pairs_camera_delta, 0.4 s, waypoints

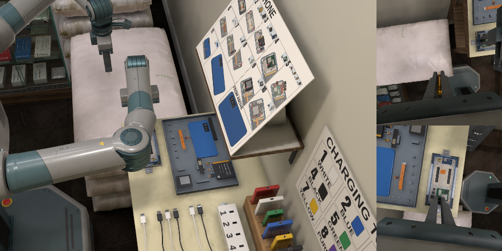R -167 7 1498, 0 77 64, -98 13 -16, 11. L -297 -218 1524, -5 62 79, 22 77 -60, 10. Base. Camera 1219, 5 -62 -79

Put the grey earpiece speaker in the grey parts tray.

R: position x=+1 y=-1 z=-3 rotation rx=+0.4 ry=-0.4 rz=-0.2 grip=+5 | L: position x=+0 y=+0 z=+0 grip=-10 | base forward=+0 left=+0 turn_left=+0.0
